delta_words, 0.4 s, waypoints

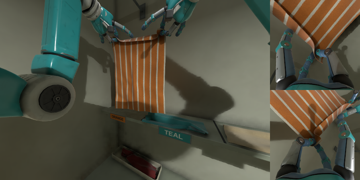R 104 -190 372, -30 26 92, -8 -97 24, 0, tips 0 -7 120, 75 0 122, 0 3 118, -75 0 121. L -85 -191 439, 39 26 88, -11 96 -24, 0, tips 0 5 120, 75 0 122, 0 -3 119, -83 0 119. Base. Head 8 6. Camera 1331, 0 11 99, 100 0 0

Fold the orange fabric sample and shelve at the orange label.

R left 16 away 23 cw 4t500521484i500500500m500474476r500500500 L left 11 down 1 away 35 ccw 1t500478482i500500500m500528473r499500498 B500500500 E499500
